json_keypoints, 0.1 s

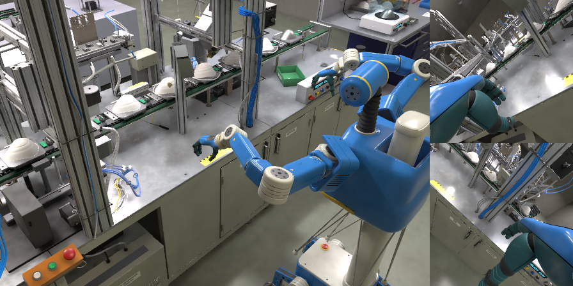R 421 -295 323, 0 0 -100, 100 0 0, 96, tips 15 -12 123, 21 106 124, 4 106 125. L 523 422 246, 23 6 -97, -94 -25 -24, 40, tips 15 -20 124, 22 -74 125, 4 -74 126. Base. Camera -443 1315 1281, 57 -56 -59, -70 -71 0
{"right": {"points": [420.8, -294.8, 443.4, 362.5, -295.0, 323.6, 478.5, -295.0, 323.3], "thumb": [15.0, -12.0, 123.1], "index": [21.2, 105.6, 124.2], "middle": [4.1, 106.2, 125.3]}, "left": {"points": [495.0, 415.1, 362.3, 494.9, 414.5, 238.7, 550.9, 429.1, 252.9], "thumb": [15.5, -19.5, 124.0], "index": [21.5, -73.9, 124.9], "middle": [4.2, -74.4, 125.5]}, "base": [0.0, 0.0, 0.000]}

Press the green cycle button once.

{"right": {"points": [420.8, -296.1, 443.1, 362.5, -296.1, 323.3, 478.5, -296.1, 323.0], "thumb": [15.0, -11.9, 123.1]}, "left": {"points": [494.9, 414.0, 362.8, 494.8, 413.4, 239.1, 551.0, 428.1, 253.5], "thumb": [15.4, -19.6, 124.0], "index": [21.5, -74.2, 125.1], "middle": [4.3, -74.5, 125.2]}, "base": [-7.3, 66.0, 0.001]}
